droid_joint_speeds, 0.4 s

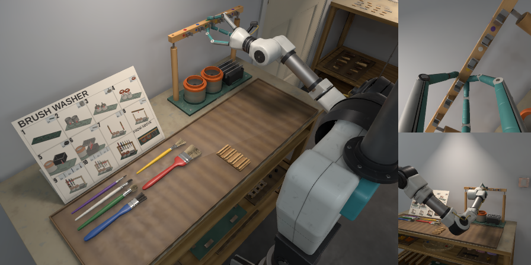R joints 14 44 8 96 -139 23 2, 748 -454 302, 100 -4 -1, -1 -1 -100, 15, tips 0 -22 199, 4 9 196, -5 9 196. Torso joints 386. Base. Camera -30 386 851, 49 -50 -72, -70 -71 2

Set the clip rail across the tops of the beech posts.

[-0.01, 0.00, -0.02, -0.03, 0.01, -0.04, -0.01, 1.00, 0.000, -0.003, 0.000, -0.010, 0.017, 0.000, 0.010, 0.007, -0.005, 0.000, 0.000, 0.000, 0.000]
